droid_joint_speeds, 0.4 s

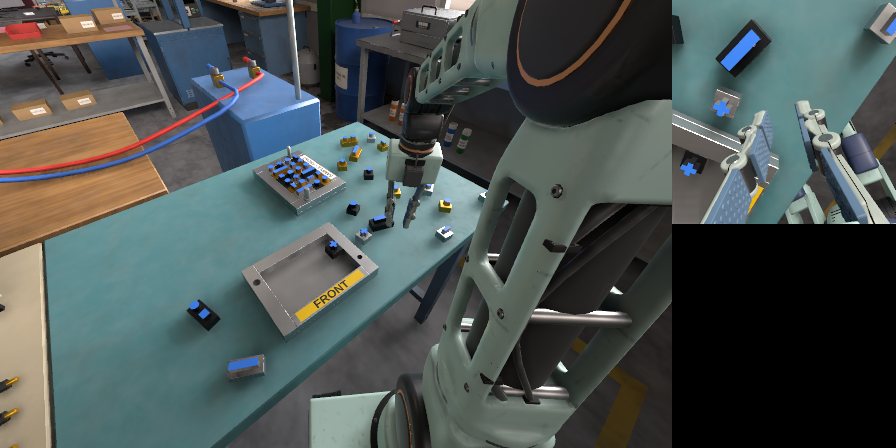R joints 6 8 -2 112 1 60 5, 429 -53 104, -1 1 -100, -23 -97 0, 26. Torso joints 255. Base. Camera 0 129 542, 69 -6 -72, -8 -100 0

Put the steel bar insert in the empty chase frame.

[0.26, 0.27, -0.35, -0.32, 0.11, 0.07, 0.71, 0.81, 0.000, 0.000, 0.000, 0.000]
